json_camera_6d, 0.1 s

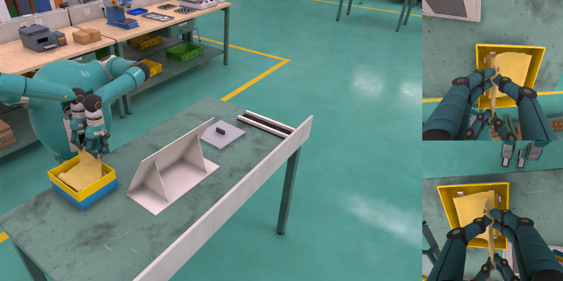R -567 24 1499, -8 88 47, 62 -33 71, 0, tips 0 -9 145, 12 4 146, -12 4 147. L -481 59 1438, -8 87 48, -62 33 -71, 0, tips 0 8 146, 12 -4 147, -12 -4 148. Base. Camera 1052, 0 -82 -57
{"right": {"position": [-0.567, 0.024, 1.499], "rotation": [-0.783, -0.350, 0.515, 0.617, -0.330, 0.714], "gripper": 0.000, "thumb": [0.000, -0.009, 0.145], "index": [0.012, 0.004, 0.146], "middle": [-0.012, 0.004, 0.147]}, "left": {"position": [-0.481, 0.059, 1.438], "rotation": [0.781, 0.353, -0.515, -0.619, 0.334, -0.711], "gripper": 0.000, "thumb": [0.000, 0.008, 0.146], "index": [0.012, -0.004, 0.147], "middle": [-0.012, -0.004, 0.148]}, "base": [0.000, 0.000, 0.000]}

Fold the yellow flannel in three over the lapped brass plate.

{"right": {"position": [-0.567, 0.046, 1.516], "rotation": [-0.782, -0.350, 0.515, 0.621, -0.379, 0.686], "gripper": 0.000, "thumb": [0.000, 0.003, 0.140], "index": [0.012, -0.005, 0.142], "middle": [-0.012, -0.008, 0.141]}, "left": {"position": [-0.479, 0.081, 1.452], "rotation": [0.781, 0.354, -0.514, -0.622, 0.372, -0.689], "gripper": 0.000, "thumb": [0.000, -0.008, 0.138], "index": [0.012, 0.008, 0.141], "middle": [-0.012, 0.009, 0.141]}, "base": [0.000, 0.000, 0.000]}
